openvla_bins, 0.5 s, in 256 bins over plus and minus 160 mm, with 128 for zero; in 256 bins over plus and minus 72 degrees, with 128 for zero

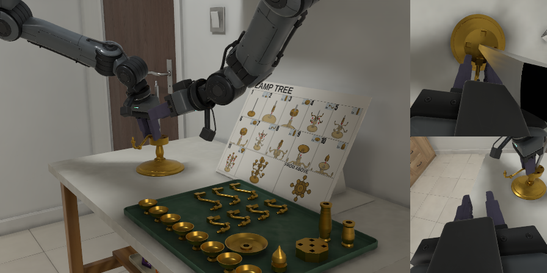R -109 -56 1104, -74 25 63, 59 -21 78, 27. L -158 -6 1388, 20 83 51, 85 11 -52, 25. Base. Camera 450, -2 -97 -25

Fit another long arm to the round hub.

130 130 128 128 126 125 72 127 123 127 128 128 128 57 128 128 128
